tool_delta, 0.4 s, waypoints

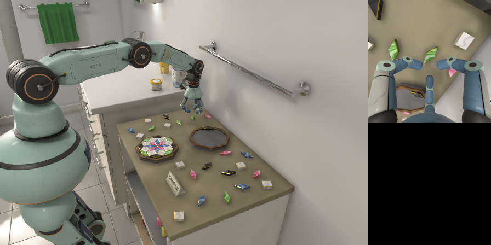R 44 685 1277, 1 100 2, 97 -2 25, 32, tips 0 -24 133, 21 12 133, -20 12 132. Base. Camera 732, 0 51 86, 100 1 0

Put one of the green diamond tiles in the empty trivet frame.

R514500521499501516501t500500500i500500500m500500500 B500500500
